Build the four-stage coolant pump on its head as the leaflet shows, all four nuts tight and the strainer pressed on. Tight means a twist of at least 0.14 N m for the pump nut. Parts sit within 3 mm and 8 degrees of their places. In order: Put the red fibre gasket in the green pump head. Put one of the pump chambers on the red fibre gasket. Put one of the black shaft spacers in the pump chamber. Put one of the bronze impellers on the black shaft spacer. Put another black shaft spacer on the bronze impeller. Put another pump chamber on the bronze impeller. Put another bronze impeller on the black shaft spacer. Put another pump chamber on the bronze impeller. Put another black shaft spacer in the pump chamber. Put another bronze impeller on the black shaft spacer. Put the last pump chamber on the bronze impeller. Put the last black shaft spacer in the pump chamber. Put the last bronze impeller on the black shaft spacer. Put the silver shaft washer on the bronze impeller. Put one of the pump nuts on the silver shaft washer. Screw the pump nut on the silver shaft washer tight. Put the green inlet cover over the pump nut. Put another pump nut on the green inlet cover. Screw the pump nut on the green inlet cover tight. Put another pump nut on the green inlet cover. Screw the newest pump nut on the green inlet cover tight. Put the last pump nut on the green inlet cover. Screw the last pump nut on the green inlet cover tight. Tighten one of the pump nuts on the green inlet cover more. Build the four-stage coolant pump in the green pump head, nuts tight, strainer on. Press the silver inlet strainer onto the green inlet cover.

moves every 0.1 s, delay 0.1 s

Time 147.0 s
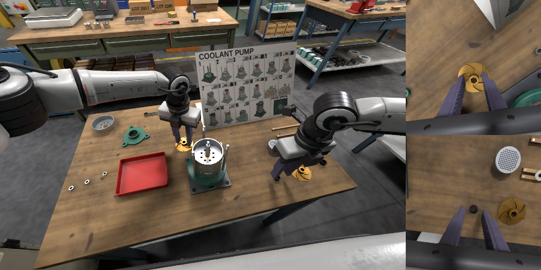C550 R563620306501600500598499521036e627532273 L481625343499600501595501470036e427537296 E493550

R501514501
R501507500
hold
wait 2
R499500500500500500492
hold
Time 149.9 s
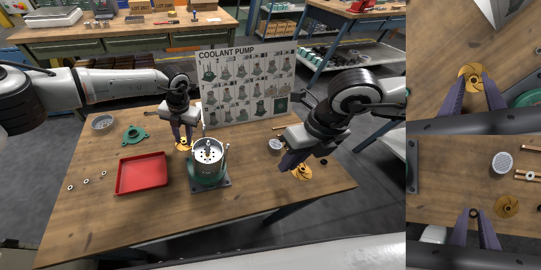C550 R562603306501600501598499521020e627526271 L481625343499600501595501470036e427536296 E493550

R482469503
R480471503
R479471503
R479470502
R479469502
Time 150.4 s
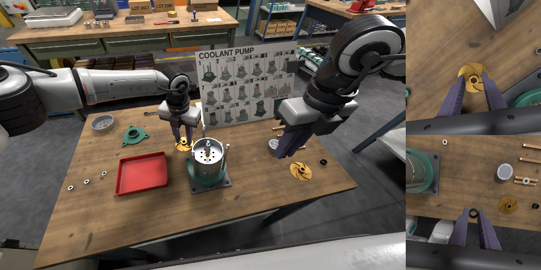C550 R552586307501600500598499521020e620517279 L481625343499600501595501470036e427536296 E493550

R479470503e483479512
R476475502
R472480502
R469489503
R466496504
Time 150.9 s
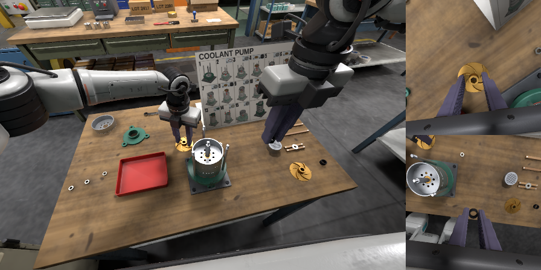C550 R540574308501600500598499521020e611509286 L481625343499600501595501470036e427537296 E493550

R464499504e469489518
R463500504
R463501504
R464501503
R464500503e468493511
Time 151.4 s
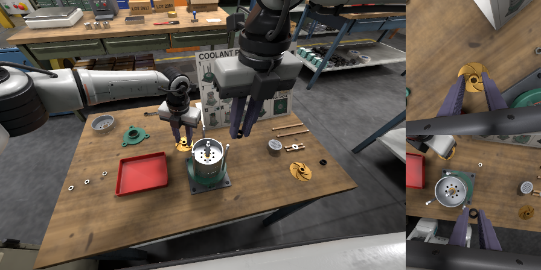C550 R518573311502600500598498521020e589503298 L481625343499600501595501470036e427537296 E493550

R465501503
R474507502501500501500
R484513501
R493515501
R498514501
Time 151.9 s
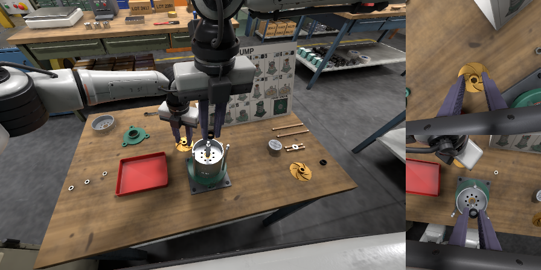C550 R504576312501600500598499521020e578503301 L481626343499600501595501470036e427537296 E493550

R500508501
R500502500
hold
hold
R501501500
R501503500
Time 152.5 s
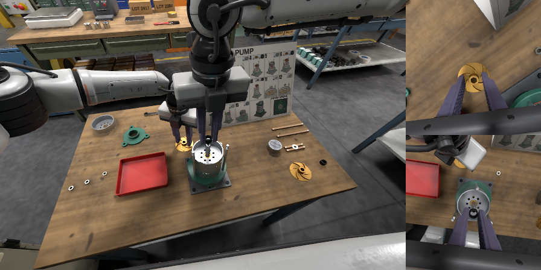C550 R504580312501600501598499521020e578505302 L481626343499600501595501470036e427537296 E493550

R501505500
R500505500
R500506500
R500506500
R500505500
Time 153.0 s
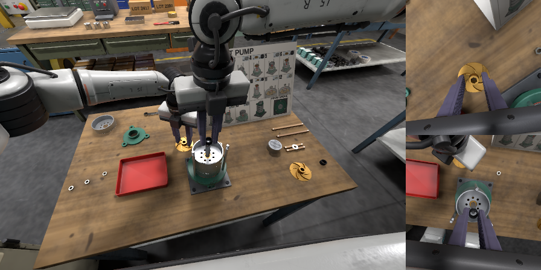C550 R504582312501600501598499521020e578506303 L481626343499600501595501470036e427537296 E493550

R499505500
hold
hold
hold
R501501501
R500502501
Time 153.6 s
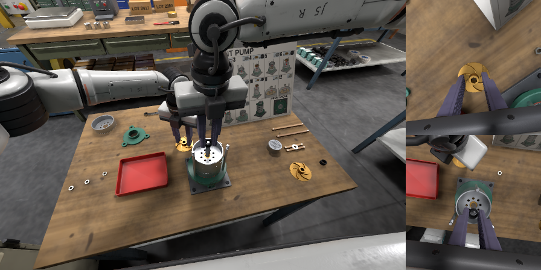C550 R504584312501600501598499521020e578507303 L481626343499600501595501470036e427537296 E493550

R500504500
R500504500
R501504500
R500504500
R500504500
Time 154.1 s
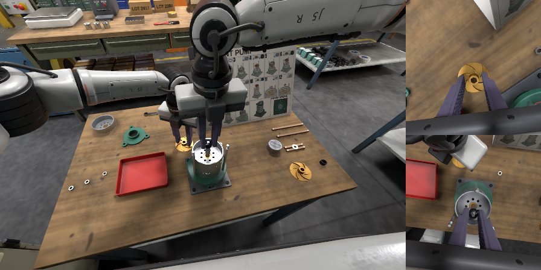C550 R504586312501600501598499521020e578508304 L481626343499600501595501470036e427537296 E493550

R500504500
hold
hold
hold
R500504500e499498499
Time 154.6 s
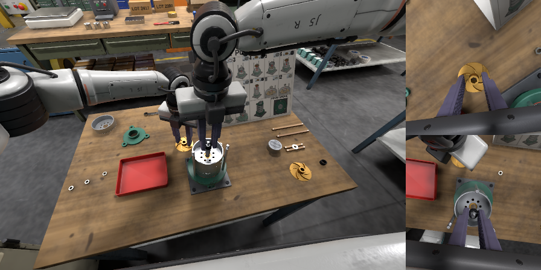C550 R504587312501600501598499521020e578508304 L481626343499600501595501470036e427537296 E493550

R500508500
R500512500
R500515500
R500514500
R500512500
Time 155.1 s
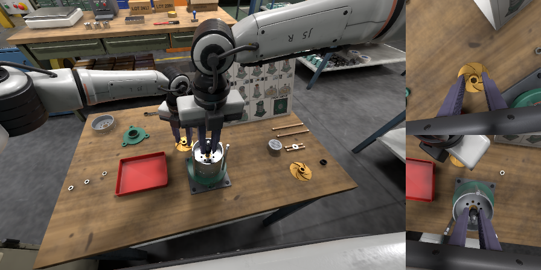C550 R504593312501600501598499521020e577510305 L481625343499600501595501470036e427537296 E493550

R499510500
R499507500
R500505500
R500504500
R500503501
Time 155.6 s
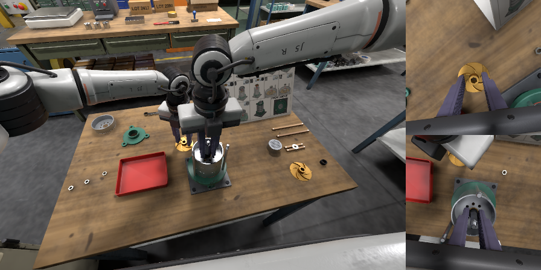C550 R504598312501600501598499521020e576512306 L481625343499600501595501470036e427537296 E493550

R500503501
hold
hold
L500500499500500500492
L501500498500500500483
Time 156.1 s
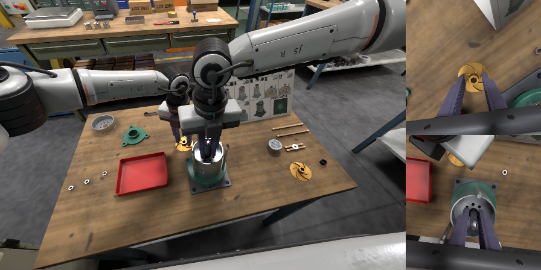C550 R504598312501600500598499521020e576513306 L481625343499600501595501470036e427537296 E493550

hold
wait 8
R500501500500500500511
hold
hold
hold
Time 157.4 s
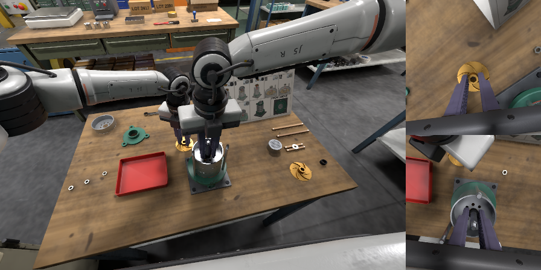C550 R504598312501600500598499521028e576513306 L482625343499600501595501470021e426536296 E493550

hold
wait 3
R500495500
R500486500
R500475501 L500496500
R500466501 L500488500
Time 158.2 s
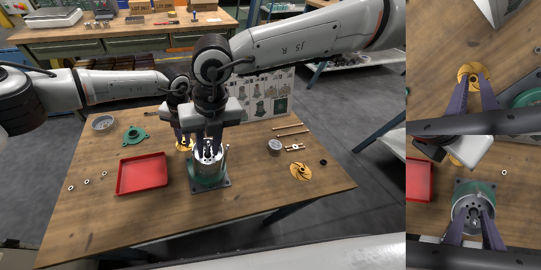C550 R504594312501600500598499521031e577510305 L482625343499600501595501470021e426536296 E493550

R502464501e504482492 L500476500
R508468500500501500500 L500466499
R518478501500503500500 L500461499500499500500
R530491501500505500500 L500461499500498500500
R538500502500506500504 L501461498500496500500
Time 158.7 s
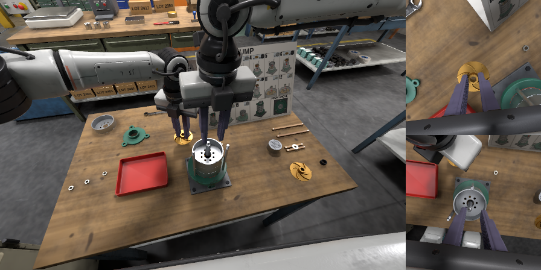C550 R509578313500600501598500518031e586505300 L482609342500600501596501471021e424527295 E493550

R541503503500506500500e536504486 L502461497499494500500
R541503503499506499500 L503460497499494499500
R541503503499506499500 L502461497500494500500
R542503504500507499500 L501462496500493500500
R543503505500507499500 L502462496500493500500
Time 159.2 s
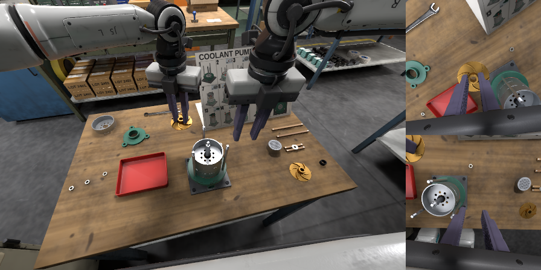C550 R530580314500600500600500508035e602508293 L482590341500600501598500480021e424519293 E493550

R543503505500506500500e531510476 L504466493500493500500
R542503504500506500500 L509474487499492500500e505482495
R541502503500506499500 L515484480499491500500
R541502502500506499500 L520493473500490500500
R541503503500507499504 L523498470500490500500
